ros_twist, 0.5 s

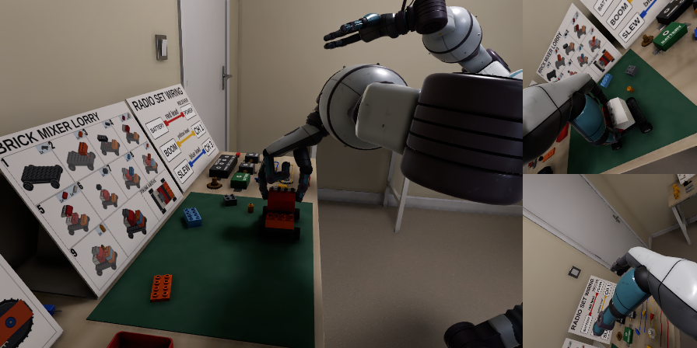R 482 -538 450, 97 7 -25, 1 -98 -22, 119, tips 21 -14 152, 30 130 154, 6 130 155. L 682 -197 86, 5 27 -96, -98 20 0, 36, tips 21 -20 153, 22 -97 155, 9 -55 79. Base. Camera 825 539 414, -11 -93 -35, -99 11 4

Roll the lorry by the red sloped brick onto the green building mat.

right_twist: {linear: {x: 0.000, y: 0.000, z: 0.000}, angular: {x: 0.00, y: 0.00, z: 0.00}}
right_gripper: {position: 0.119}
right_thumb: {thumb_x: 0.000, thumb_y: 0.000, thumb_z: 0.000}
right_index: {index_x: 0.000, index_y: 0.000, index_z: 0.000}
right_middle: {middle_x: 0.000, middle_y: 0.000, middle_z: 0.000}
left_twist: {linear: {x: 0.001, y: 0.001, z: 0.000}, angular: {x: 0.00, y: 0.00, z: 0.00}}
left_gripper: {position: 0.021}
left_thumb: {thumb_x: 0.000, thumb_y: 0.000, thumb_z: 0.000}
left_index: {index_x: 0.000, index_y: 0.000, index_z: 0.000}
left_middle: {middle_x: 0.000, middle_y: 0.000, middle_z: 0.000}
cmd_vel: {linear: {x: 0.000, y: 0.000}, angular: {z: 0.000}}
